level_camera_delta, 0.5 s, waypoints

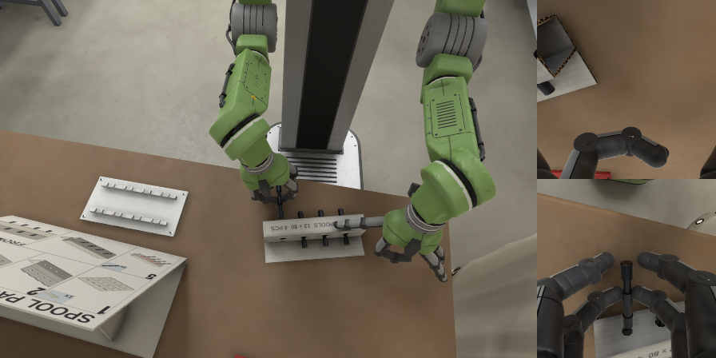R 14 659 306, 25 97 4, 97 -25 6, 20, tips 19 -18 146, 18 18 146, -18 12 146, -18 -11 145. L 231 656 162, -10 98 -15, 95 5 -31, 126, tips 18 99 131, 18 -111 121, -18 22 97, -18 103 128. Base. Camera 692, -1 89 45, 100 1 0

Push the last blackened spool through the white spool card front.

R500499471499500500501t500500500m500483492r500517492 L502507501499500495500i500516516m500500500 B500501500
